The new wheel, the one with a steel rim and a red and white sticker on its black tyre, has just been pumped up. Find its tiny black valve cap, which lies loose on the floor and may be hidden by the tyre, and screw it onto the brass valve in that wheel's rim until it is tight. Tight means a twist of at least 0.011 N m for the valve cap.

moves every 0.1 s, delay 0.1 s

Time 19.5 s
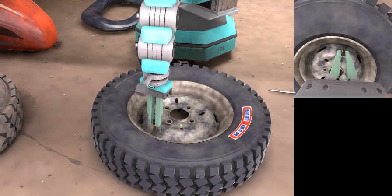C534 R507648436500600500415500553011e516544487

hold
hold
R501501501
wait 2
R501501501500508499500
R501501501500516499500
R501501501500520500500
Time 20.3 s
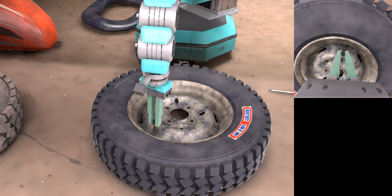C534 R507648436500600500422501562011e516544487

R501501501500523500500
R501501501500525500500
R501501501501526500500
R501502501501527499500
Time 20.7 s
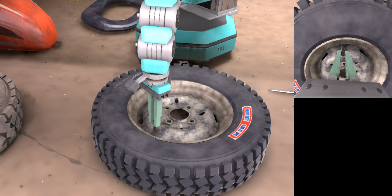C534 R507648436500600500453500588011e518545487

R501502501500528499500
R501502501500530500500e512511501
R501502501500531500500
R502502500500532500500
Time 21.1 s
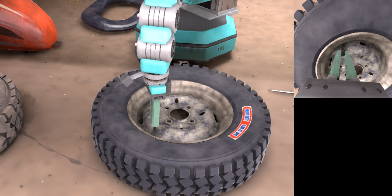C534 R507648436500600500496500600011e521547488

R501502500500532500500
R501501500500532500500
R501501500500533500500
R501501500500534500500
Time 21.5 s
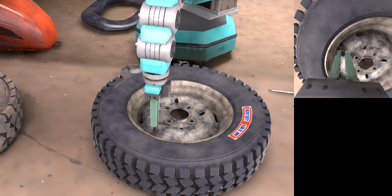C534 R507648437500600500537500593011e523549488

R501501500500533500500
R501501500500533500500
R501501500500533500500
R501501499500532500500
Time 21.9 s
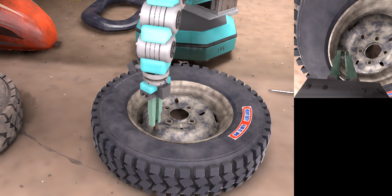C534 R507648437500600500581500559011e525552489

R501501499500531500500
R501501499499530500500
R501501499499529500500e496496497
R501501499500528500500
